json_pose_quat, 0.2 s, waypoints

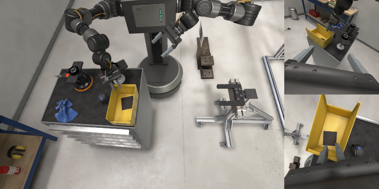R 657 -158 960, 29 16 -94, 51 -86 1, 24. L 463 86 1079, 43 -75 -50, -87 -50 0, 110. Camera 1118 170 1772, -45 -18 -87, -11 98 -15
{"right": {"position": [0.657, -0.158, 0.960], "rotation": [0.040, -0.951, -0.259, -0.164], "gripper": 0.024}, "left": {"position": [0.463, 0.086, 1.079], "rotation": [0.251, 0.750, -0.434, 0.432], "gripper": 0.110}}

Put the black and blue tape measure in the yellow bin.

{"right": {"position": [0.658, -0.158, 0.959]}}
